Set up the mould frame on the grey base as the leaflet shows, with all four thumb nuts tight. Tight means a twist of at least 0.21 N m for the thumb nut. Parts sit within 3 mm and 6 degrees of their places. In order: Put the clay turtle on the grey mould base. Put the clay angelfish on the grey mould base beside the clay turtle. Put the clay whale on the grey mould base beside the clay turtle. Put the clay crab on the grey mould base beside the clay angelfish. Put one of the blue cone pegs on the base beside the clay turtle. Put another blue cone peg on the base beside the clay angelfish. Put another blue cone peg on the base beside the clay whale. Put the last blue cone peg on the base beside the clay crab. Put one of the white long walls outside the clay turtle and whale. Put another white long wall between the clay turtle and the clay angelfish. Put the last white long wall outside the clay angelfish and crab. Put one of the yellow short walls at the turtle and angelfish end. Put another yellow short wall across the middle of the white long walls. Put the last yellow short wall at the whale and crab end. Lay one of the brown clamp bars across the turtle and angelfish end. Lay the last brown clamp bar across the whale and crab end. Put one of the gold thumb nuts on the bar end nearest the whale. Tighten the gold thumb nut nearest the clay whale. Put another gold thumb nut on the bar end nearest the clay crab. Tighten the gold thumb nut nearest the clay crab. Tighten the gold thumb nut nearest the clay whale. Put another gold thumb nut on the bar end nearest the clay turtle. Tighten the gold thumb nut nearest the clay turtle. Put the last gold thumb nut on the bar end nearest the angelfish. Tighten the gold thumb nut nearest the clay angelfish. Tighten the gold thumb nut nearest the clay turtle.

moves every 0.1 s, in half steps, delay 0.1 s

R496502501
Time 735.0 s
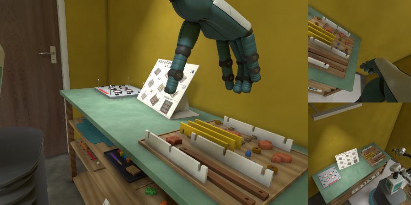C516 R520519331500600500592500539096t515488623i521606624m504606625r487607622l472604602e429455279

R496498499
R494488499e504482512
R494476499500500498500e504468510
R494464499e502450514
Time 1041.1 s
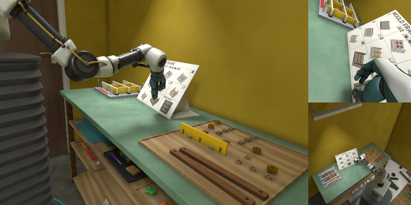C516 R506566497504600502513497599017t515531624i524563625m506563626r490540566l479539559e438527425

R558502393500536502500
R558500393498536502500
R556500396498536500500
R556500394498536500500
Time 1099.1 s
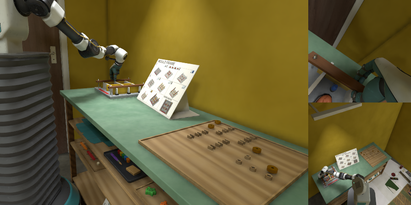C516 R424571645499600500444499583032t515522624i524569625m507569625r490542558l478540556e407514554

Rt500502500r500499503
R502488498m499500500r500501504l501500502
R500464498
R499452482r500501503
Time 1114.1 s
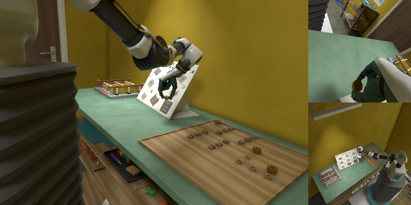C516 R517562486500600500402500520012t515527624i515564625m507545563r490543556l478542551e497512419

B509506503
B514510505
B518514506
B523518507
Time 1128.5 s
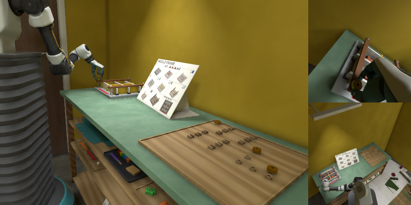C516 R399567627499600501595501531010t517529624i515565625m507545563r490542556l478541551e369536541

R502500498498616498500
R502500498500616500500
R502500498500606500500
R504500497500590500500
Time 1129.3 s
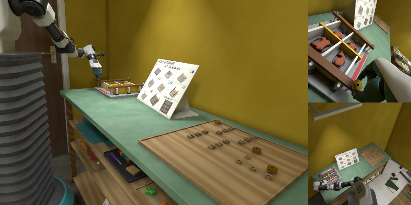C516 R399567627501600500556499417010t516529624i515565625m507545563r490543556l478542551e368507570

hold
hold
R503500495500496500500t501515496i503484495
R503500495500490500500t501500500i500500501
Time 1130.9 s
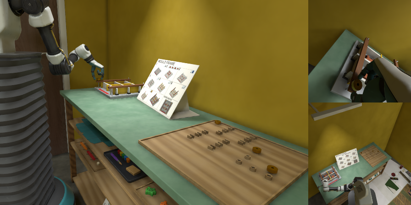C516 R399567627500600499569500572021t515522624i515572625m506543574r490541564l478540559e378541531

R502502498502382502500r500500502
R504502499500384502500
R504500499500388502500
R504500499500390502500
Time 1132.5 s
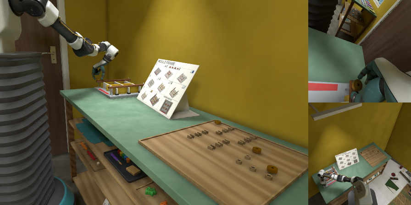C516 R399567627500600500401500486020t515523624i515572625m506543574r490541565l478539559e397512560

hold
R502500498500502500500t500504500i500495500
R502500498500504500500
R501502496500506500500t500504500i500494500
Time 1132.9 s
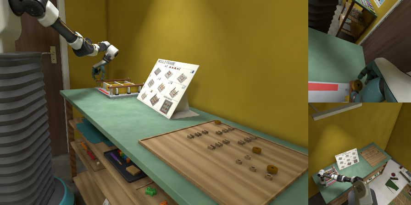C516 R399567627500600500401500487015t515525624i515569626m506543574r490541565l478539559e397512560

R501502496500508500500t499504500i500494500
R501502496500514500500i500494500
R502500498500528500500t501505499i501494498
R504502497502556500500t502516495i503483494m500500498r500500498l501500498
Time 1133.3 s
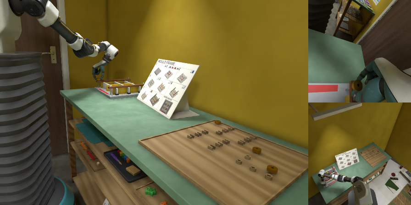C516 R399567627500600499400500497012t514527625i515565626m506543574r490541565l478539559e399515556

R506502497502582500500t504528490i505474489m500500497r500500497
R503502495502598502500t504530488i505471487m500500497l501500497
R503502495500606502500i502470487m500500497r500500497
R501500496500608502500t508528489m500500497r500500497l500500498
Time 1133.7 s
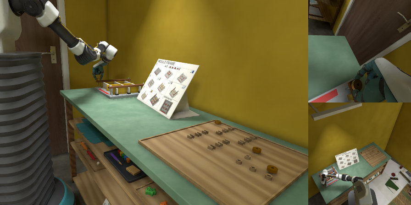C516 R399568627500600499417501556009t512529624i516564625m506543571r490541562l479539556e408526537

R504500497502610500500m500500497l500500498
R504502497502610500500m500500497r500500497l500500498
R504502497502612500500
R502502498500614500500m500500497r500501497l500501498
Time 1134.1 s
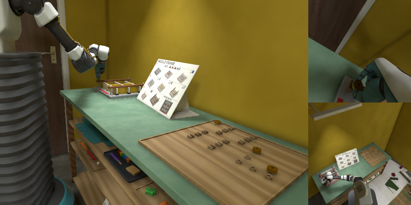C516 R399567627499600500477500597009t515529624i515565625m506544567r490540559l479540554e404534524

R502502498500616498500
R502502498500616498500m500500497l500501498
R504502497500618498500m500501498r499501499
R503502495498620498500
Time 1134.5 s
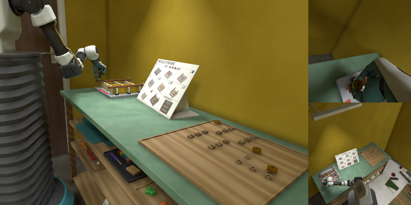C516 R399567627499600501544500590009t516529624i515565625m506544564r490541557l478541552e383541527

R501502496498622498500
R502502498498622498500
R502502498498620498500
R502502498498620498500
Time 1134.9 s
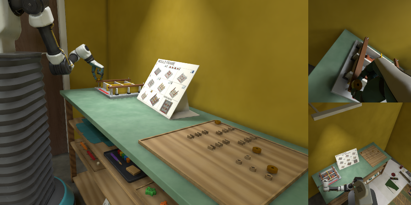C516 R399568627499600501598501518010t517529624i515564625m506544563r490542557l478541552e369536542

R502502498498620498500
R502502498498618500500t501528489r500501499l500501499
R501502496498602500500
R501502496498586500500
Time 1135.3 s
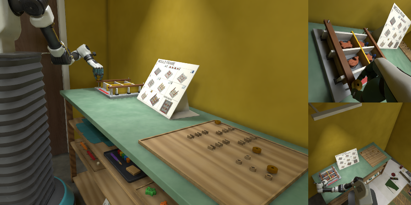C516 R399568627500600501587500450010t516529624i515565625m506544563r490542556l478541551e367520561

R503502495500574500500
R501500496500554502500
hold
hold
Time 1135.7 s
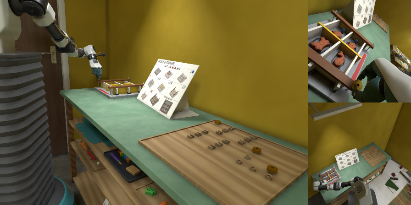C516 R399567627501600500556500417010t516529624i515565625m506544563r490543556l478542551e368507570

R501502494500500500500
hold
hold
R501500494500496500500t501519494i503480493
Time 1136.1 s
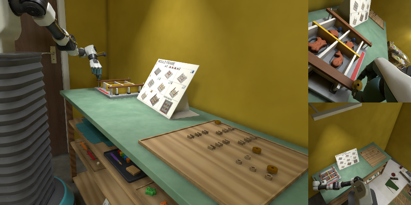C516 R399568627501600500556499417010t516529624i515565625m506544563r490543556l478542551e368507570

R501502494500490500500t500504499i501495499
R501502496500478502500t500498500i500501500
R501502496500464502500t500497500i500503500
R501502496502438500500t499494500i500505500m500500501r500500501l500500501
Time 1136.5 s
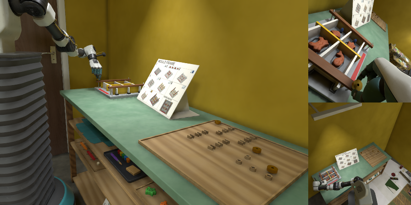C516 R399568627500600499567500425014t516527624i515567626m506544563r490543556l478542551e368512567

R501502496502416500500t499494500i500505500m500499505r500499504l501498504
R501500496500398500500t499496500i500503500m500500506l500499503
R504500497500388500500t499499500m500500506r500498506l500499504
R503500495500384500500m500500506r500500504l500500503
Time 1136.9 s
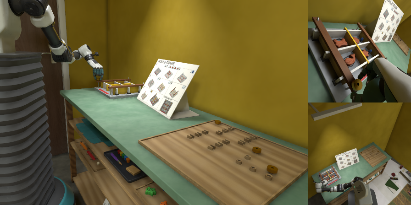C516 R399568627500600500598500481021t515521624i515572625m506544569r490541560l478540554e367529551

R503502495502382500500m500499504r500500504l501500503
R504500497502380500500m500500502r500500502
R504502497502380500500m500500502r500500502l500500502
R504500497500380500500
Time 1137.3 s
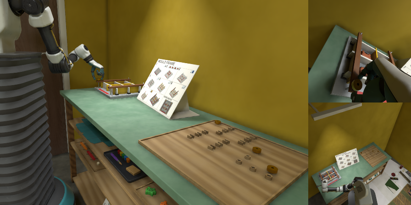C516 R399568627500600500581500559021t515522624i515572626m506543573r490541564l478540558e374540533

R504502497500380500500r500499501
R504502499502384502500r500499501l501499501
R502502500502384502500
R502500498500388502500
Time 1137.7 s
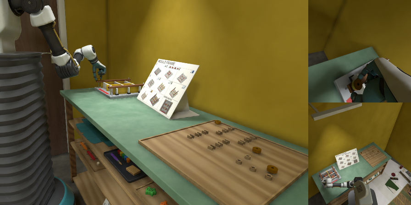C516 R399568627501600500523500597020t515522624i515572626m506543574r490540566l478540559e394539524

R502500498500388502500
R504502499499392504500
R504500499499392504500
R504500499498392502500
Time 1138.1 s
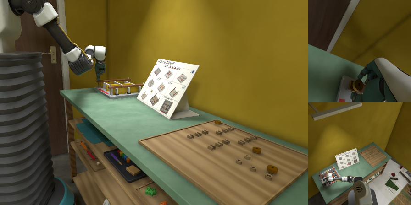C516 R399568627501600500442501581020t515522624i515572626m506543574r490540566l479539559e408530529

R504500497500392502500
R504498499498392502500
R504498499498400502500
R500498498498408502500
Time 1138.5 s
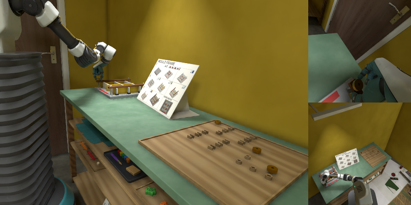C516 R399568627501600500405501531020t515522624i515572626m506543574r490540566l479539559e404521547

R499500496498420502500
R499498496498450502500
R499498496498478500500
hold
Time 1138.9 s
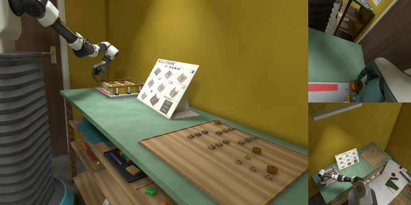C516 R399568627499600500401500486020t515522624i515572626m506543574r490540566l479539559e397512560

hold
hold
R501500496500502500500t500504500i500494500
R501500496500504500500
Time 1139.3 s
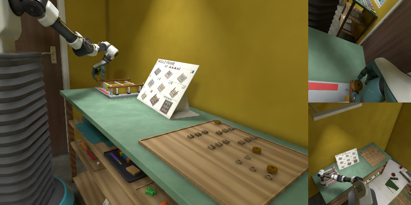C516 R399568627500600500401500486017t515524624i515569626m506543574r490540566l479539559e397512560

R503500495500506500500i500494500
R504500497500508500500t500503501i500494500
R504498497500516500500t500503501i500499500
R504500497500528500500t500504500
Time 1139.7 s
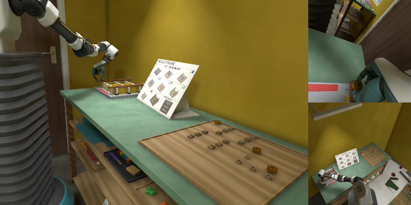C516 R399567627500600500400500492013t515526625i515566626m506543574r490540566l479539559e398514558

R504502497500556500500t500505499i501491498
R504502497502582500500t502516495i503479494m500500497r500500498l500500498
R503502495502598502500t503526490i505469488r500500497
R503502495502604502500t504530488i506467485m500500497r500500497l501500497
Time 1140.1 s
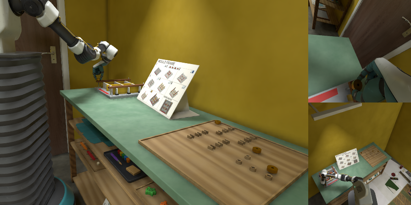C516 R399567627501600500408501539010t514529624i516565626m507543572r490540564l478539558e406523542

R503502495500610502500m500500497r500500497
R501500496500610500500m500500497r500500497l501501498
R501502496502610500500i505468486m500500497r500500497l500501498
R504502497502612500500t506529489m500500497r500500497l500500498
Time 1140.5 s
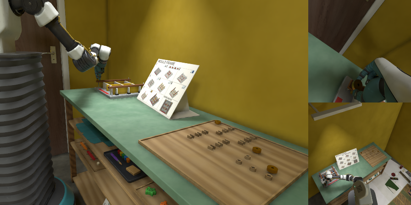C516 R399568627500600500468500595009t513529624i515565626m507544568r490540560l479540555e407532526

R503502495502616500500t506529488m500500497r500501497l500500498
R504502497500616498500
R501502496500616498500m500500497r500501498l500501498
R501502496498618498500
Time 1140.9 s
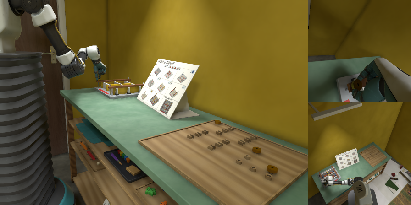C516 R399568627499600500536500593009t516529624i515565626m507544565r490541558l478540553e388540525

R501502496498620498500
R502502498498620498500m500501499r500501499l500501499
R502502498500620498500
R502502498498622498500
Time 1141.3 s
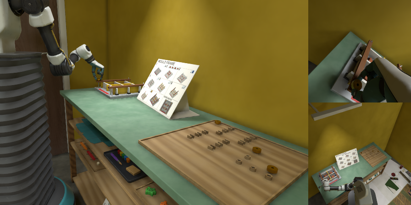C516 R399568627499600501592500539010t517529624i515564626m507544563r490542556l478542551e372538537

R502502498498622498500t502530488m500501499r499501499
R502502498498620500500
R502502498498618500500
R501500496498604500500
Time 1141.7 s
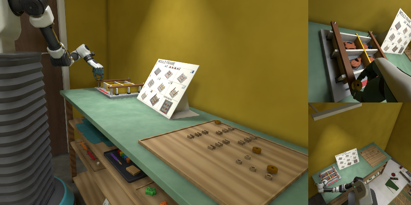C516 R399568627500600501591500458011t515529624i515564626m507545562r490542556l478542551e367524557

R501502496498584500500
R501502496498574500500
R501500496498552502500
R501500494500526502500
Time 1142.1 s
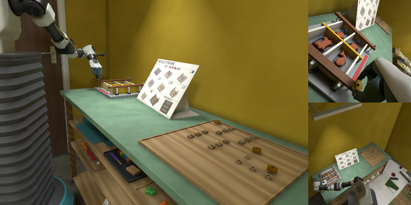C516 R399568627501600500557499418011t514529624i515564626m507545562r490542556l478542551e368508570

R501500494500506502500
hold
hold
R501502496500496500500t503520494i503479493
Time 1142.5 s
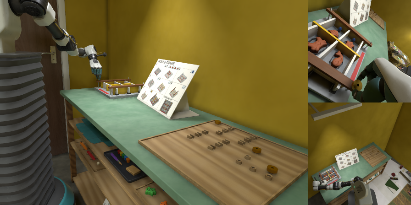C516 R399568627500600500556500417011t514529624i515564626m507545562r490542556l478542551e368507570

R501502496500490500500t501505499i501495499
R501502496500478500500t500498500i500501500
R501502496500464502500t500496500i500503500
R503502495500440500500t499494500i500506500m500500501r500500501l500500501
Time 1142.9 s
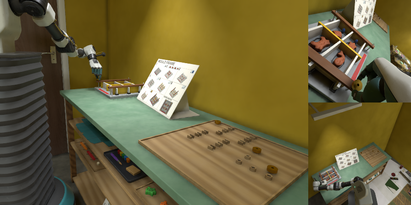C516 R399568627500600500570500429016t515526624i515568626m507545562r490542556l478542551e368512567

R501500496502418500500t500494500i500506499m500499505r500500503l501498503
R501502494500400500500t500497500i500503499m500499506r500499503l501497504
R501500496500388500500m499500506r500498506l500499504
R503502495500382500500m499500506r500500504l500499503
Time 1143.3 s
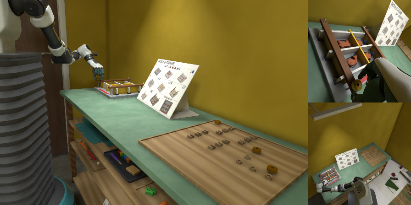C516 R399568627500600500598500481021t514521624i515572625m507544568r490541560l478539555e367529551

R501502496500378500500m500500502r500500504
R504502497502380500500m500500502l501500502
R504502497502378500500m500500502r500500502l501500502
R504500497502380500500r500500502
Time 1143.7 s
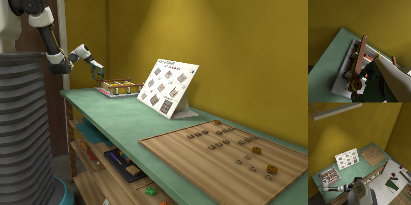C516 R399568627500600500573500568021t514522624i515572625m506544572r490541564l479539558e375540533

R504500497500380500500m500500502l500500502
R502502500500380502500r500499501
R502502500500380502500m500500501r500499501
R504502497501384504500
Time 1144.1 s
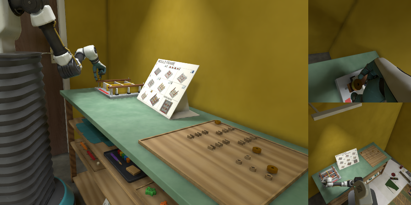C516 R399568627501600500500500600021t514522624i515572625m506544574r490540566l478539560e395539524

R504500497501388504500
R504502499499390504500
R504500499500392502500
R504500499500392502500
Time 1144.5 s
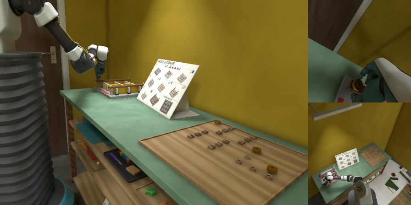C516 R399568627501600500431501573021t514522624i515572625m506544574r490540566l478539560e408529530

R504500497498394502500
R504498499498392502500
R502498498498400502500
R500498498498412502500
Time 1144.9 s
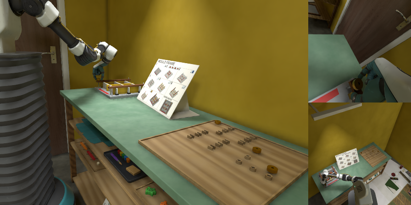C516 R399568627501600501402501518021t514522624i515572625m506544574r490540566l478539560e403520549

R499500496498424500500
R499498496498438500500
R499498496498464500500
hold
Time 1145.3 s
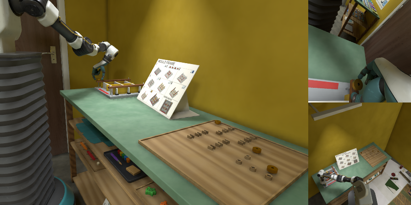C516 R399568627500600500403500477021t514522624i515572625m506544574r490540566l478539560e395509563

hold
hold
hold
R499500496
R499500494
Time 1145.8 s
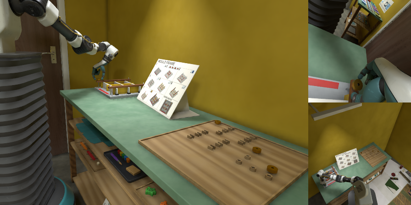C516 R399568627500600500403500476021t514522624i515572625m506544574r490540566l478539560e395509563

hold
hold
hold
Rt500503500i500497500
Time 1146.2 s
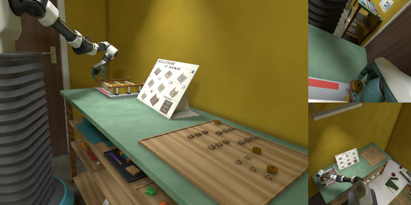C516 R399568627500600500403500476020t515522624i515572625m506544574r490540566l478539560e395510563

R500500498500504500500t500505500i500496500
Ri500496500
R502500498500508500500t500504500i500496500
R502500498500516502500t500504500i500496500
R502502498500528502500t500499500i500496500
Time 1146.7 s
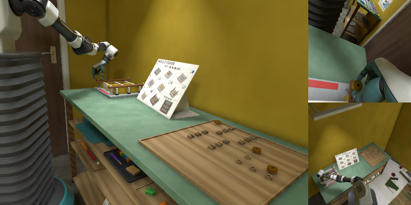C516 R399568627500600500402500480014t515526624i515567625m506544574r490540566l478539560e396511561

R503502495500552500500i500496500
R503502495500574500500t501507499i501495499
R503500495500590500500t502520495i502483495m500500498r500500497l501500498
R504500497502602502500t503530490i504473489m500500497
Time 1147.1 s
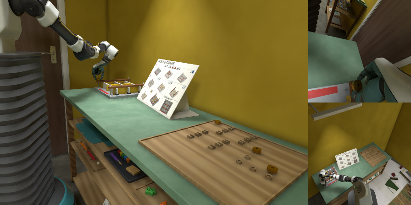C516 R399568627501600499402501519013t514527624i515565625m506544574r490540566l478539560e404521547

R502502498502608502500t504530488i505471487m500500497r500500497l501500497
R502502498502610502500t504531488i506469487m500500497r500500497
R502500498502608500500t504530488i506470487m500500497l501500497
R502500498502610500500m500500497r500500497
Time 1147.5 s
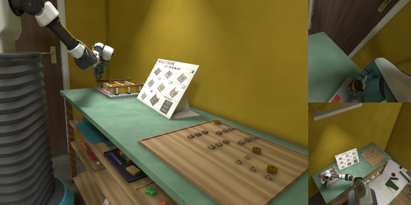C516 R399568627500600499439500579010t514529624i515565625m506544570r490540562l479539556e408530528

R502502498502610500500m500500497l500501498
R502502498500612500500m500500497r500501497l500500498
R502502498500614498500
R504502497500614498500m500500497r500501498l500501498
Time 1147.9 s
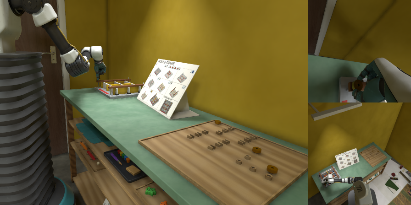C516 R398568627499600500510500599010t514529624i515565625m507544566r490540559l479540553e393539524

R504502497500614498500
R504502497498612498500
R502502498498612498500m500501499r500501499l500501499
R502502498498612498500
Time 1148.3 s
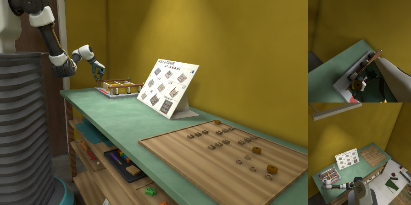C516 R399568627499600501583501556010t515529624i515565625m507544563r490541557l478541552e374540534

R501502496498612498500
R501502496498612498500r499501499
R502502498498612500500t503528490i505473489
R502502498500612500500t502523493i504477492r500501499
